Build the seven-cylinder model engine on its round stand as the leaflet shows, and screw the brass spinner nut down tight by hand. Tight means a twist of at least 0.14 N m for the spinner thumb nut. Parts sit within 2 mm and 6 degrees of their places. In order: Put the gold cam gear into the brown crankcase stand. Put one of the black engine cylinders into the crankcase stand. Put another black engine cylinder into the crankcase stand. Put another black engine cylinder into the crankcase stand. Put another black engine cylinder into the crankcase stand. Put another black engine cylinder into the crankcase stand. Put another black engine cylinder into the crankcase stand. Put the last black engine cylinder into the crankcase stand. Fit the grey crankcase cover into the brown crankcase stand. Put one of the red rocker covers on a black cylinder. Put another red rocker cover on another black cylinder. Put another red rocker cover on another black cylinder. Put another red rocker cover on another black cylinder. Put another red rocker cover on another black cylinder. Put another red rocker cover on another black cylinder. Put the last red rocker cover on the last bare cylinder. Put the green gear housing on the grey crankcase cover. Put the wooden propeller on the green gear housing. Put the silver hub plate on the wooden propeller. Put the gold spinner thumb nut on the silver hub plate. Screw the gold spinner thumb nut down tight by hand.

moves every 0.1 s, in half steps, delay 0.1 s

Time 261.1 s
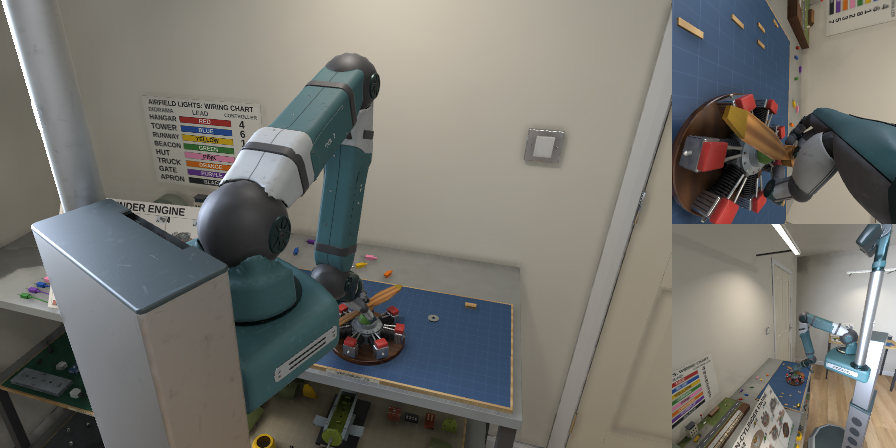C527 R519673476560579513475503597021t516522606i517573608m506543575e506542461

Rm500501503
R502496499
Rm500500498
Rm500499498
Rm500499498
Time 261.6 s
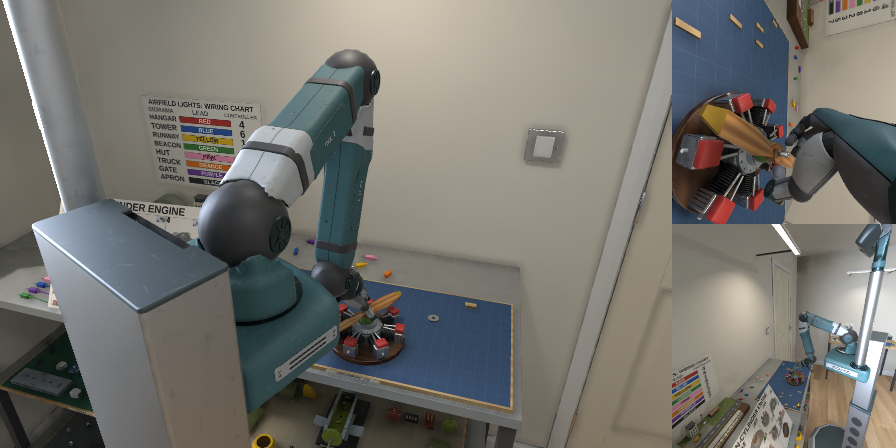C527 R519672476560579513475503597022t516522606i516573608m506544580e506541460

Rm500499498
Rm500500496
hold
hold
hold
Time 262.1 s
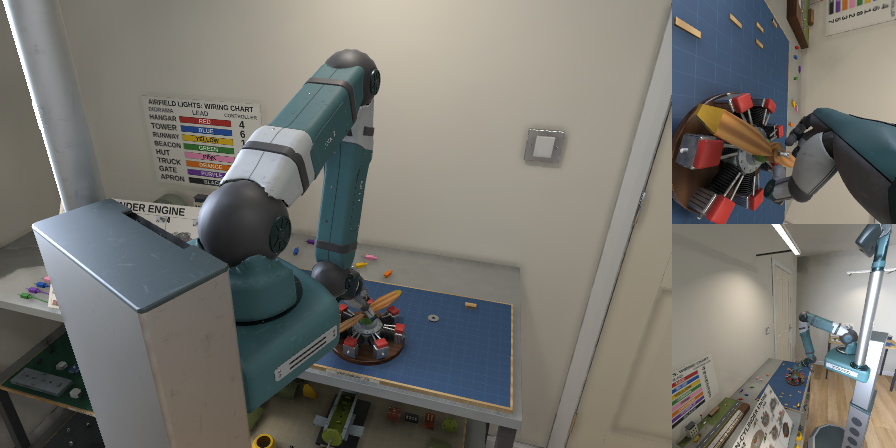C527 R519672476560579513475503597022t516522606i516573608m506544574e506541460

R501508502503498497500
R501516502506498495500
R501520502508498494500
R501518502506498495500
R499516498502498496500
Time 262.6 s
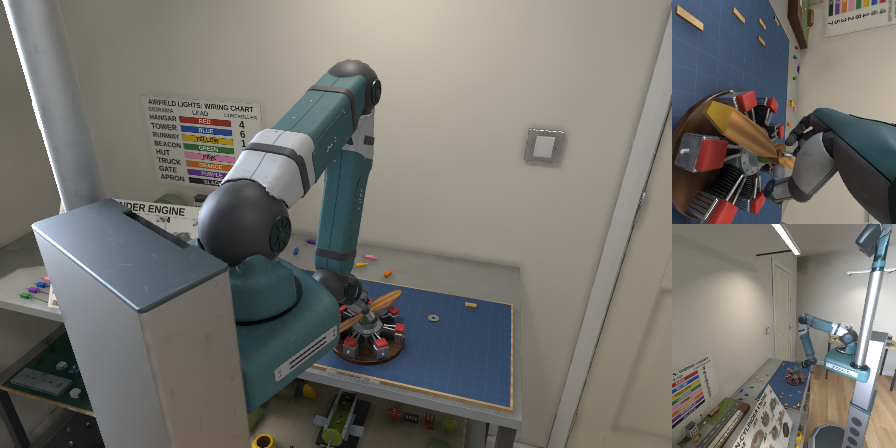C527 R520674477563576517474500596022t516522606i516573608m506544572e507545462

hold
hold
Rm501501505
Rt501506500i501494500m501500505
Rt500504500i500498499m500499504
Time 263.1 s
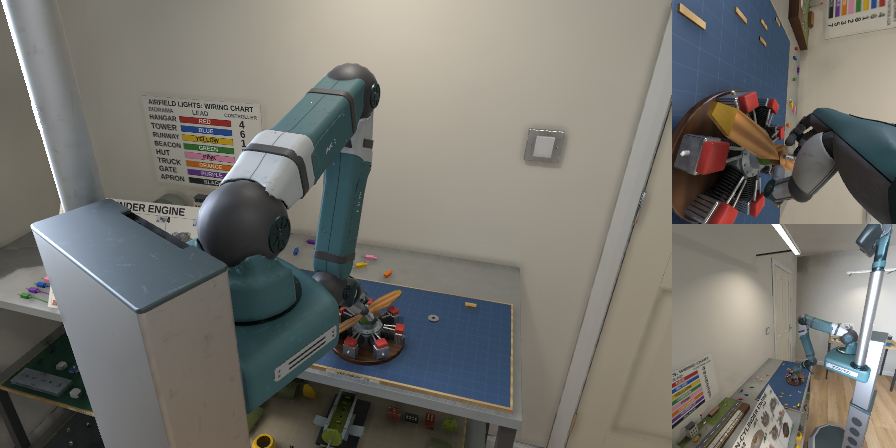C527 R519674477563575518473500596022t516522606i516573608m506544570e507546462

Ri500497499m500499502
Rt500502499i500497498m500499499
R503512497500500500500m500500498
Rt500502499m500500498
Rt500503499i500498500m500500498
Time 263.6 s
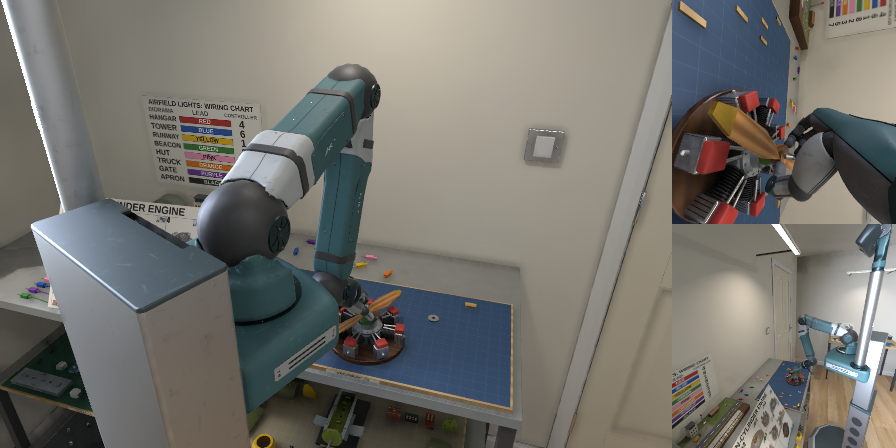C527 R519674477563575518473500596016t517526606i517567606m506546568e507547462

hold
Rt501503500i500498500m500499499
Rt501503500i500498500
Rm500498499
R499506498i500497500
Rt501503500m500498499
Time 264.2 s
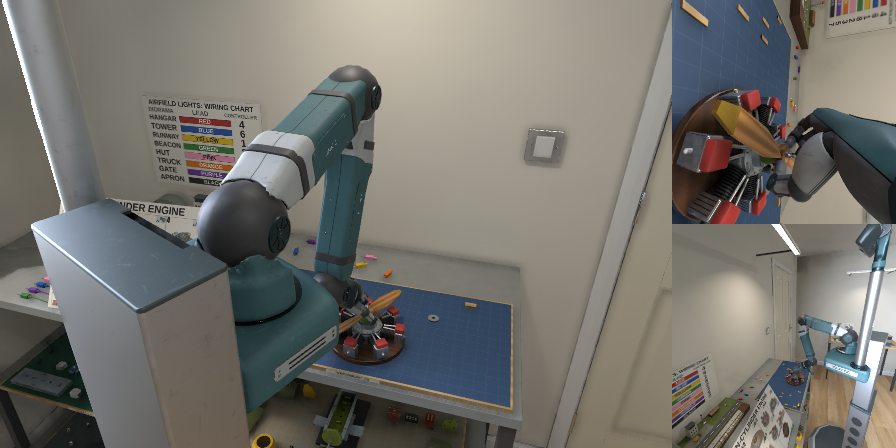C527 R520675477564575518473500596013t517528606i518566606m506547565e507547462

hold
hold
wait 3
R500504500498508510500
R500504500495516522500
R502502499494524533500m500500501
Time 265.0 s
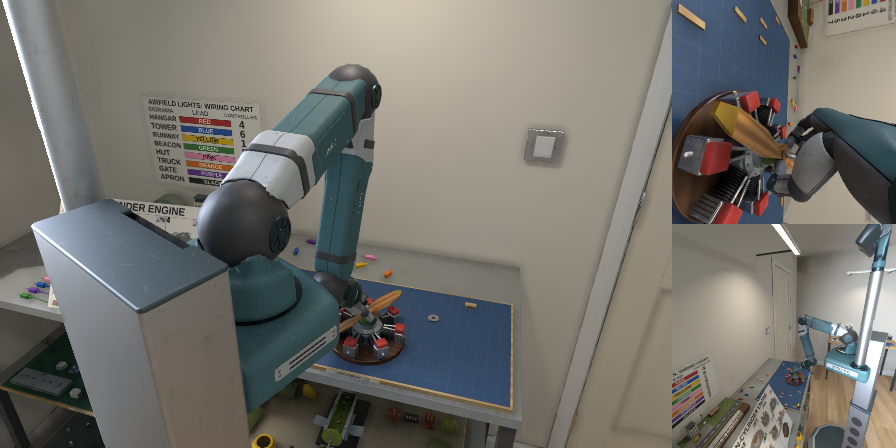C527 R519675477561578515476500597012t517528606i518565607m506545563e507547462

R503502500495532538500m500499502
R503502500496538542500
R503504500499542542500t500502499
R500504500500544541500m500500502
R500504500503546539500i500498499
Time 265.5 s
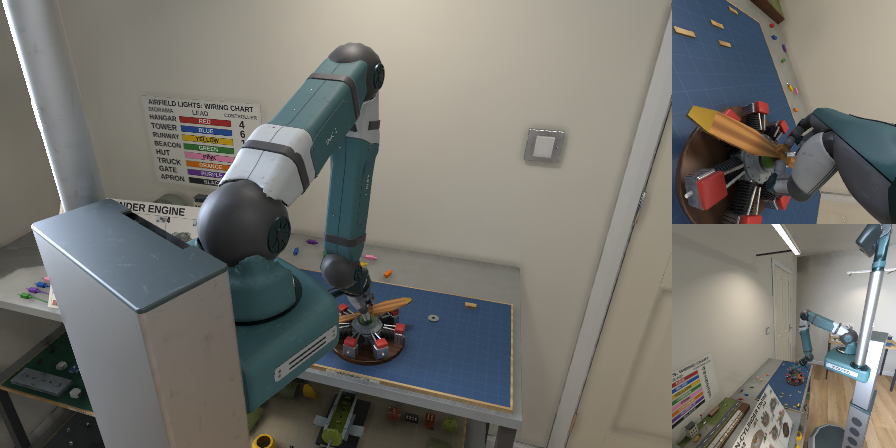C527 R519675476533594499507499600012t517528606i517565607m506545563e508538458

R502504499508548538500
R502504499511548535500
R502504499513546531500
R502502499513544528500
R502502499513542525500
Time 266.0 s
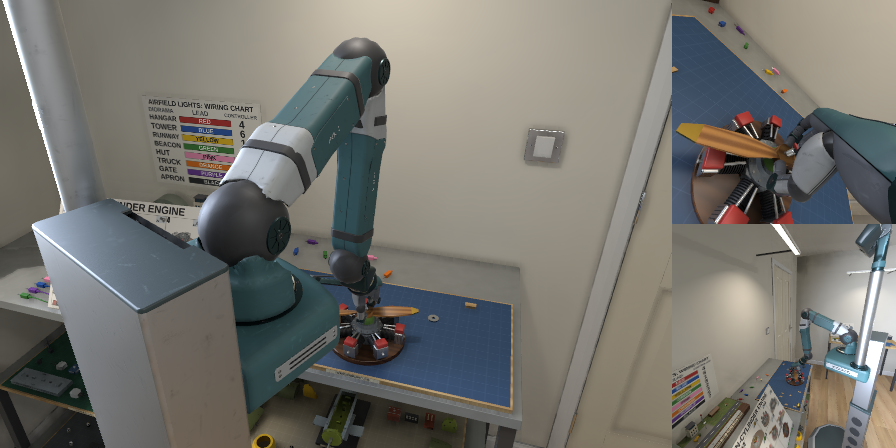C527 R518676476503600499546499589012t517528606i517566607m506545565e510536456

R502502499513538523500
R502502499514532517500m500499501
R502500499511526514500
R500500500508514509500t500501499m500500502
R500502500503506503500
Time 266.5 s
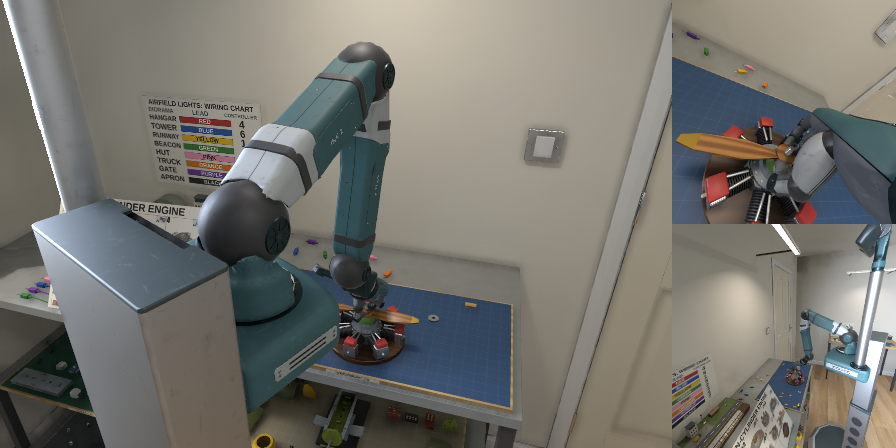C527 R517676476487598512569500572011t517528606i517566607m506544566e512537456

hold
Rm500500501
R500500500t500501500i500499500
Rt500501500
Rt500499500i500501500m500500499
Rt500496501i500503500
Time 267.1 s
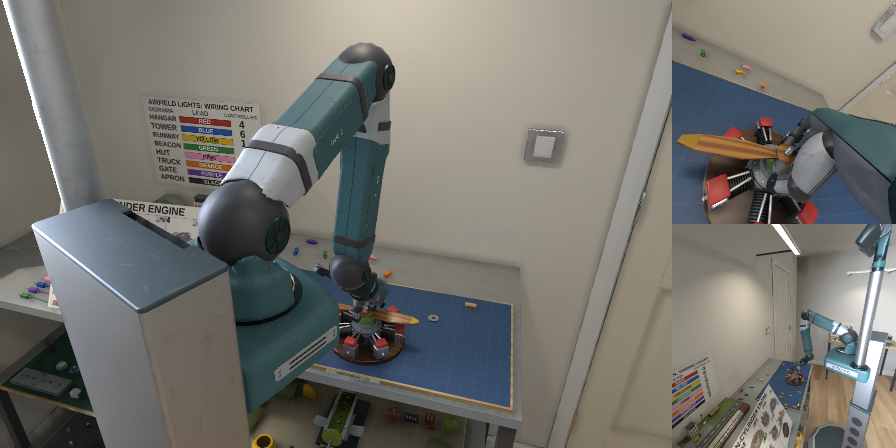C527 R517676476487598513570500572012t517528606i517566607m506544568e512538456

Rt499495500i499505500
hold
Rm500500503
Rt500499500i500501500m500499505
R500498500m500500505
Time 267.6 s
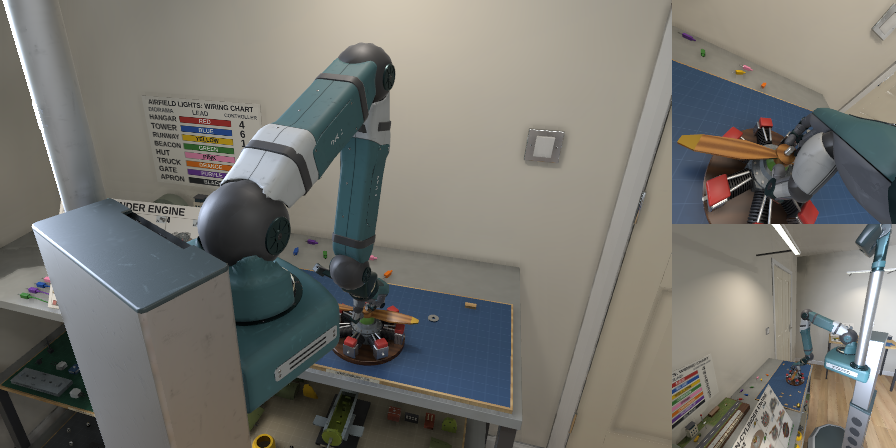C527 R517676476487598513570500572019t516523606i517571608m506544568e512538456

R500492500m500500504
R500484500m500500503
R504472502
R514462504500502500500
R533458509500506500500
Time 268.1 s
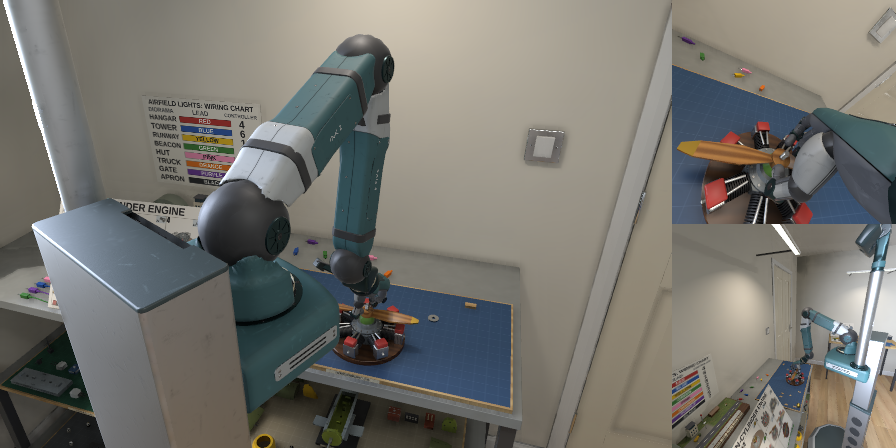C527 R518672477487598513570500572020t516523606i517571608m506544574e511534454

R556462518500512500500
R588474529500516500500
R612486535500520500500
R625494540500520500500
R628500540500518500500
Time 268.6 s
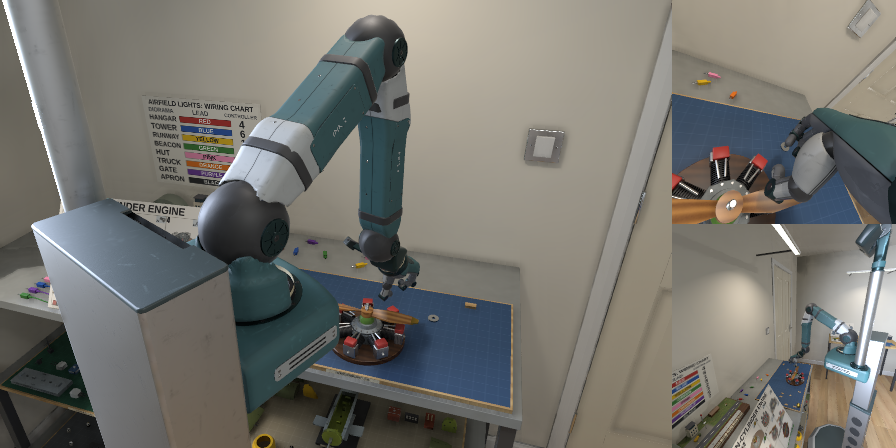C527 R534665482488598514577500564020t516523606i517571608m506544574e515527447

R615514533502516499500
R594530526502512499500
R564552518502508499500
R538568508
R516574500
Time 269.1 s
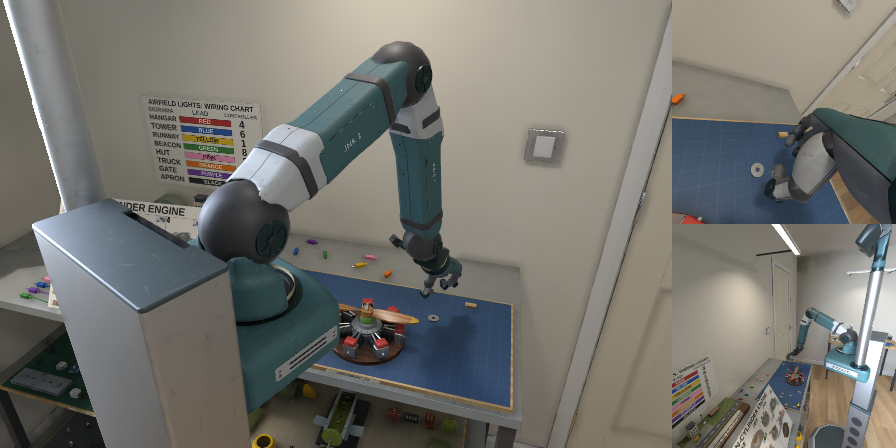C527 R561673491490598516584500553020t516523606i517571608m506544574e525536445

R506568498
R502550499
R500532497500500500500
R500516497
hold
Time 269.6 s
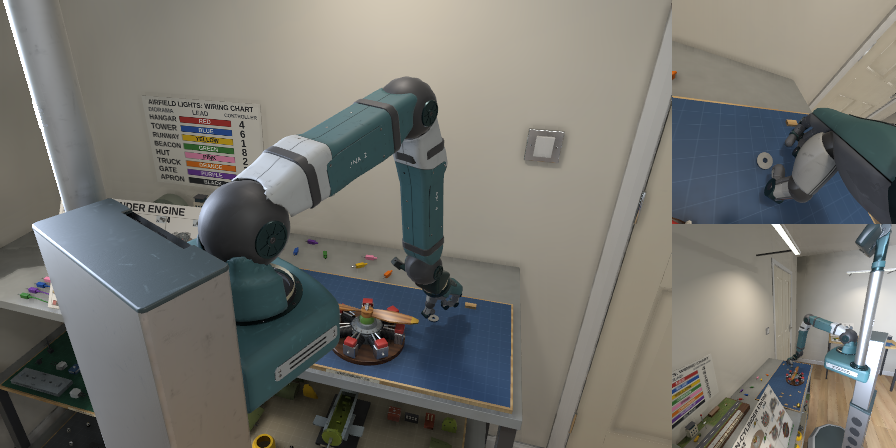C527 R562686491490598516585500553020t516523606i517571608m506544574e529549448

hold
hold
R497504503
R495510507500498500500
R492518512
R489524514500496500500
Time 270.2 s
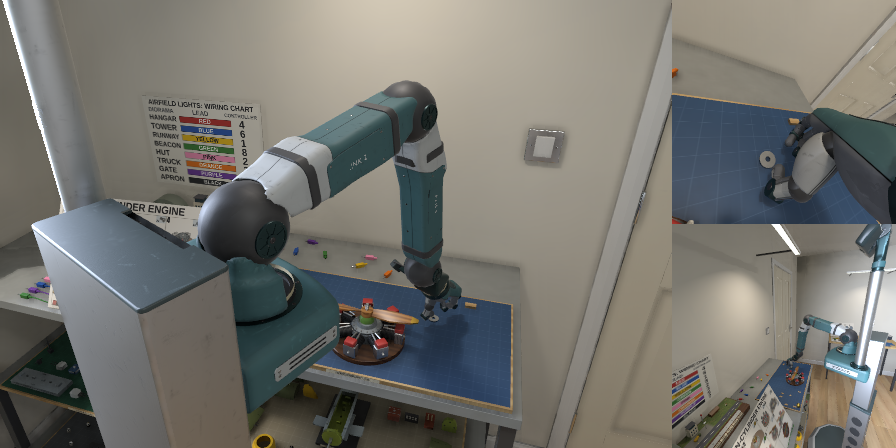C527 R561688492490598516584500554020t516523606i517571608m506544574e529551448

R489530512
R492532509
R497524505
R500516503
hold
